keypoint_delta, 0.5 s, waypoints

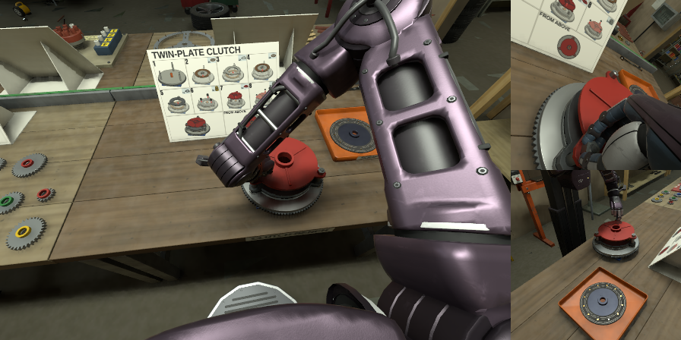R -5 456 297, 0 100 -1, 48 1 88, 7, tips 13 30 104, 20 48 105, 6 51 105, -8 34 54, -18 34 48. Base. Head -10 55. Camera 1430, 0 82 57, 100 0 0

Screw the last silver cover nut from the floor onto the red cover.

R500500500496501493503501506t499494500i500506500m500504500r500500501l500500500
